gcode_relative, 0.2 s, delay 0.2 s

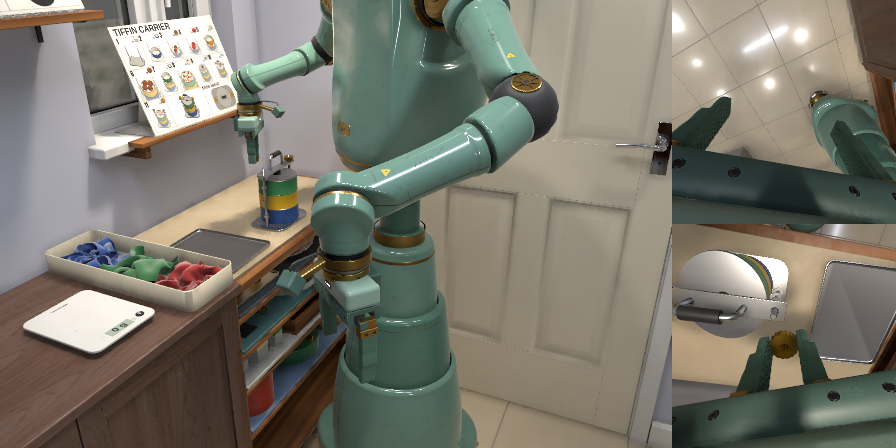R 237 -403 1012, 1 0 -100, 49 87 0, 27. L 383 524 1009, 0 0 -100, 0 -100 0, 110. Base. Camera 660 1142 1489, -36 -84 -40, -91 41 -3

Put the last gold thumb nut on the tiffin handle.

T1 G91 G1 X-7.0 Y1.4 Z1.8 A-0.1 B-0.1 C6.3 S22.1
